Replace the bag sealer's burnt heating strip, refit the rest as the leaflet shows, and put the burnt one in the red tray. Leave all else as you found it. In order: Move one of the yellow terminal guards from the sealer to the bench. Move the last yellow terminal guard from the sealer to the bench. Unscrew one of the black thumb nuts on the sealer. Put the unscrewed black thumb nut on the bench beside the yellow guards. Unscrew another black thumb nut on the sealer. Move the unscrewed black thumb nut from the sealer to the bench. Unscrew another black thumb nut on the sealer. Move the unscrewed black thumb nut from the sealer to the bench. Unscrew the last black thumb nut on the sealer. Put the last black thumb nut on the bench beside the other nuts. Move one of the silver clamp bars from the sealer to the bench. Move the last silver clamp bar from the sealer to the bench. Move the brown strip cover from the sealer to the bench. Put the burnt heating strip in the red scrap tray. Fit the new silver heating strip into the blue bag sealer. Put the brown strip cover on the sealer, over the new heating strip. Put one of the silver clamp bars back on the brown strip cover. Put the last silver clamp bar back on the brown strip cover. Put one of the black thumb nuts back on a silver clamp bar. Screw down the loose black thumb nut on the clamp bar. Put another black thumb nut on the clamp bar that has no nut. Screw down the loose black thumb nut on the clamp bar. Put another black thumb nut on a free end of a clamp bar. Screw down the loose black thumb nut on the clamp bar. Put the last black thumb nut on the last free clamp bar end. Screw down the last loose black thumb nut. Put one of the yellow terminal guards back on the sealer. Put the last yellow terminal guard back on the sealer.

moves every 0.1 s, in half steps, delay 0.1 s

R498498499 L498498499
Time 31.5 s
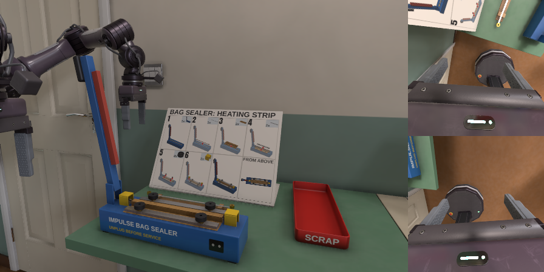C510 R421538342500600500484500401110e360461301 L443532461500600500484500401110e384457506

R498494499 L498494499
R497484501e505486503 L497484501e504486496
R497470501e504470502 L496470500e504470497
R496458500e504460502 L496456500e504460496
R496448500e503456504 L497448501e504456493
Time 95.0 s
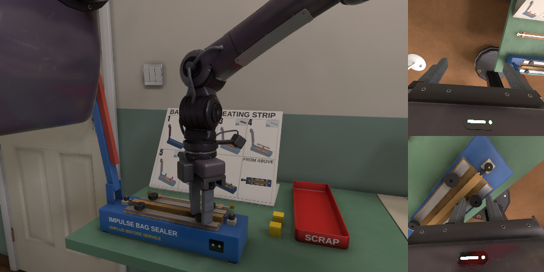C510 R498567373500600499549499413038e553457344 L404502452500600500594500465110e349426402

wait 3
R499500497500506500500
R499500497500528500500
R501498498500550500500
R501498498500558500500
R498500499500560500500
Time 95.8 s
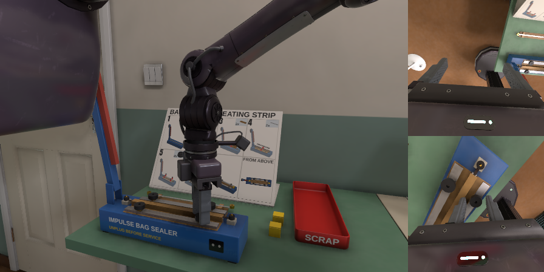C510 R498567373500600499524499403038e553458343 L404502452500600500594500465110e349426402

R499500497501560498500
R499498497501560498500
R499498497500560500500
R501500498500560500500
R501500498500560500500
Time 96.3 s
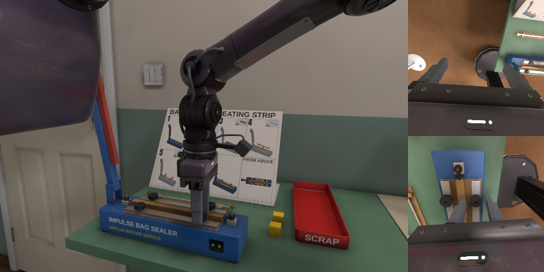C510 R498567374500600499467499406038e554462342 L404502452500600500594500465110e349426402

R501498498500558500500
R501498498503558499500
R499500497501560498500
R498500499500560500500
R498500499500560500500
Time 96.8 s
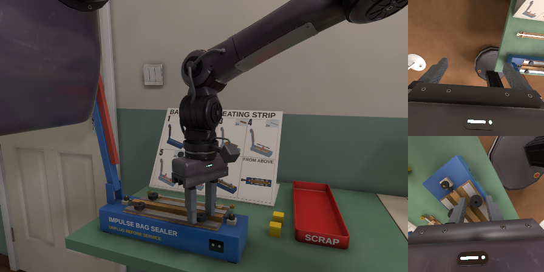C510 R498567374500600499424500435038e555465340 L404502452500600500594500465110e349426402

R499498497500560500500
R501498498500558500500
R499500497500558500500
R499500497500560500500
R501498498501560498500
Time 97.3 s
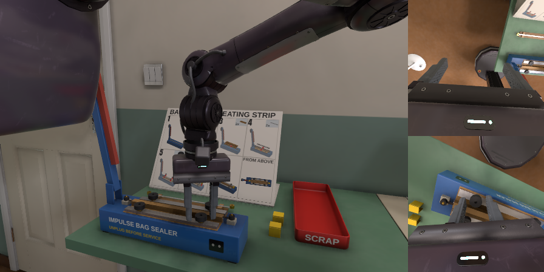C510 R498567374499600499400499493038e555467339 L404502452500600500594500465110e349426402

R501498498501560498500
R499500497500560500500
R499500497500560500500
R499498497500558500500
R501498498500558500500
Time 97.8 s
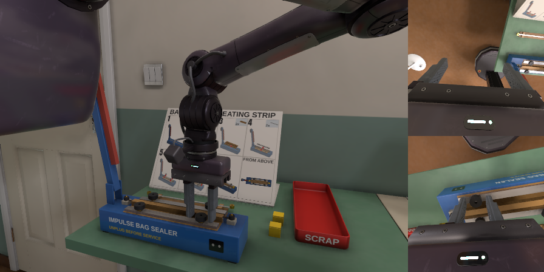C510 R498567374500600500410500544038e556470338 L404502452500600500594500465110e349426402

R501500498500560500500
R499500497500560500500
R499498497501554498500
R500498500501532498500
hold
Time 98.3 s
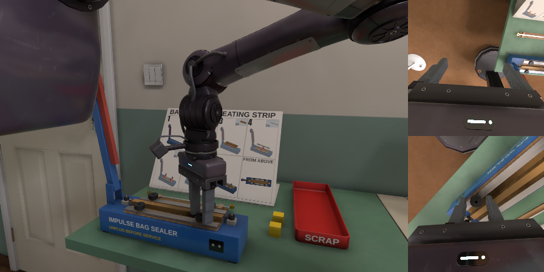C510 R498567374500600500450500587038e556472337 L404502452500600500594500465110e349426402

hold
R499500497
hold
hold
hold
R499498497500500500497
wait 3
R501500498500500500497
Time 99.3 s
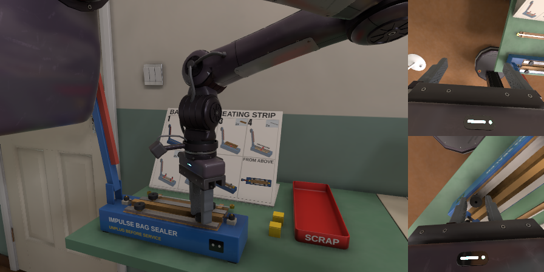C510 R498567374500600500451500587035e556472337 L404502452500600500594500465110e349426402

hold
R499500497500500500497
hold
R499498497500500500497
hold
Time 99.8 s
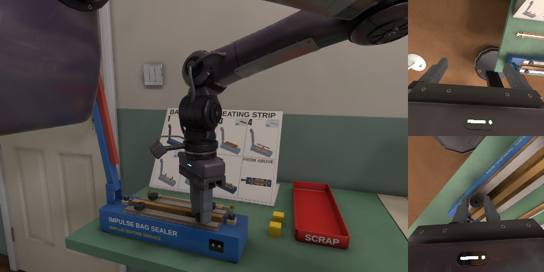C510 R498567374500600500451500587026e556473337 L404502452500600500594500465110e349426402

R500498500502500501497
hold
R501500498500500500497
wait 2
R501500498500500500497
hold
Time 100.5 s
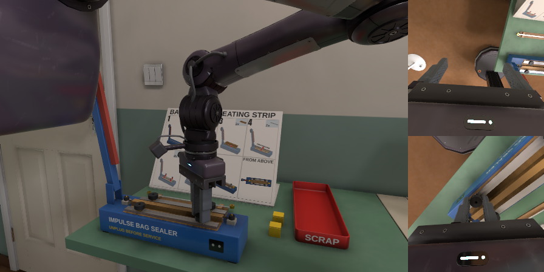C510 R498567374499600500451500587024e556473337 L404502452500600500594500465110e349426402

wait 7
R501498498
hold
hold
hold
hold
hold
R499498497
hold
hold
R499498497500492500500
R499498497500464500500
R499498497500436500500
R499498497500424500500
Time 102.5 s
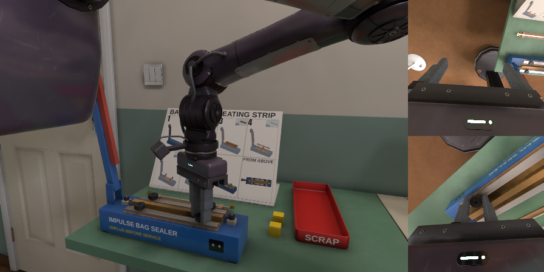C510 R498567374500600500436500576024e556472337 L404502452500600500594500465110e349426402

R499498497500422500500
R501498498500424500500
R501498498500422500500
R501498498502422501500
R501498498502424501500
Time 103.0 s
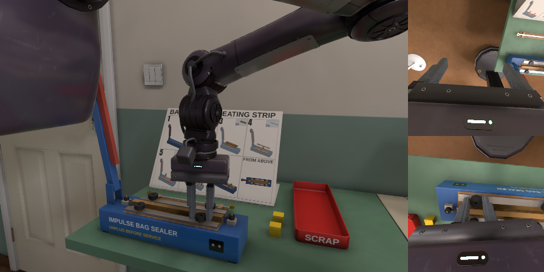C510 R498567374500600499402500519024e556471338 L404502452500600500594500465110e349426402

R501498498500424500500
R499498497500422500500
R499498497500424500500
R499498497500424500500
R499498497500422500500
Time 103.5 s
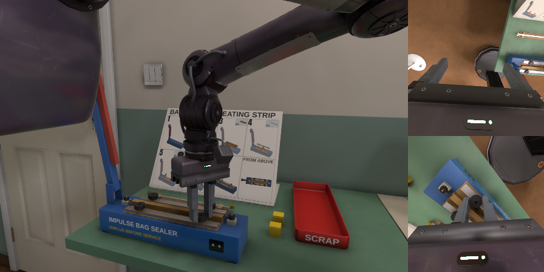C510 R498567374500600500419500441024e556470338 L404502452500600500594500465110e349426402

R499498497500422500500
R499498497500422500500
R499498497499422502500
R499498497499424502500
R499498497500424500500
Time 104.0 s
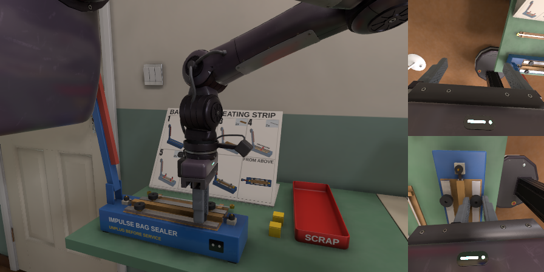C510 R498567373500600499481499402024e556468338 L404502452500600500594500465110e349426402

R499498497500422500500
R499498497500424500500
R499498497500430500500
R499498497500460500500
R499498497500488500500
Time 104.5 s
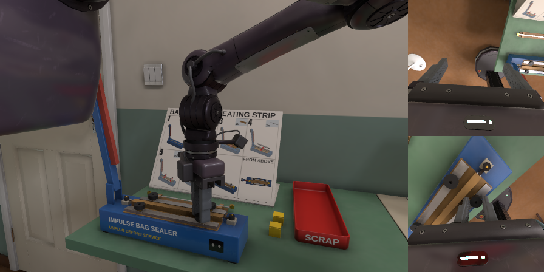C510 R498567374500600499547499412024e555467339 L404502452500600500594500465110e349426402

hold
hold
hold
hold
hold
R499496497
hold
R499498497
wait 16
R499498497500500500514
hold
hold
hold
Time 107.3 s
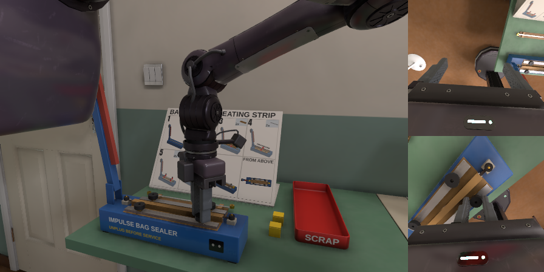C510 R498567374500600499549499413027e555467339 L404502452500600500594500465110e349426402

hold
hold
hold
hold
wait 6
R501500498500506500500
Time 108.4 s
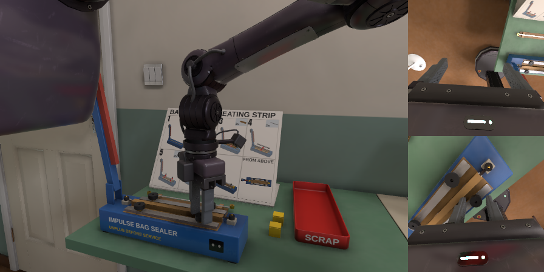C510 R498567373500600499549499413038e555467339 L404502452500600500594500465110e349426402

R501500498500528500500
R499500497500550500500
R499498497500558500500
R501498498501560498500
R500500500501560498500
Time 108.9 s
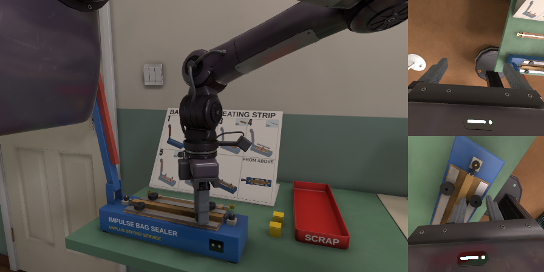C510 R498567373500600499513499401038e556468339 L404502452500600500594500465110e349426402

R498500499500560500500
R499498497500560500500
R500498496500558500500
R499500497500560500500
R499500497500560500500
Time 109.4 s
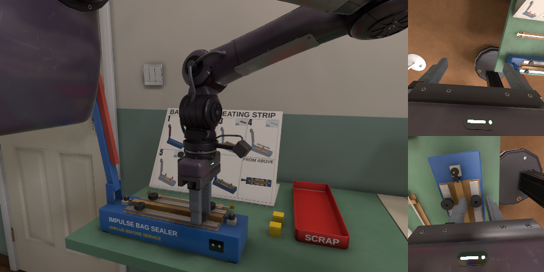C510 R498567373500600499461499408038e556471338 L404502452500600500594500465110e349426402

R499498497501560498500
R501498498501560498500
R500500500500558500500
R501500498500558500500
R501498498502560501500
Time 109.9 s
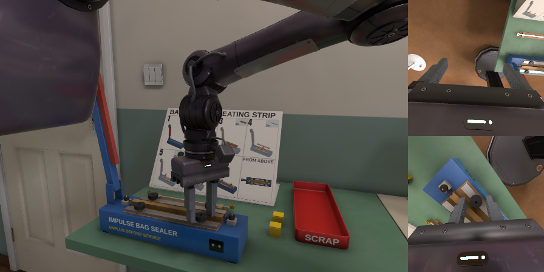C510 R498567374500600499414499449038e556473337 L404502452500600500594500465110e349426402

R499498497501560498500
R499500497501560498500
R498500499500560500500
R498498499500560500500
R499498497500558500500
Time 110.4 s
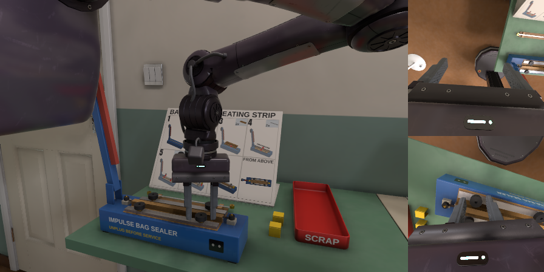C510 R498567374500600499400500505038e556475336 L404502452500600500594500465110e349426402

R499500497500558500500
R501500498500560500500
R501498498500560500500
R501498498501560498500
R499500497501560498500
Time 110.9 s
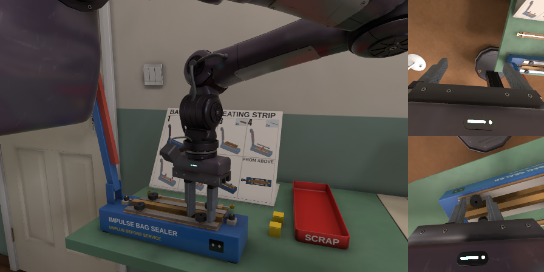C510 R498567374499600499419500559038e556477335 L404502452500600500594500465110e349426402

R498500499500560500500
R499498497500554500500
R499498497500530500500
hold
R501500498
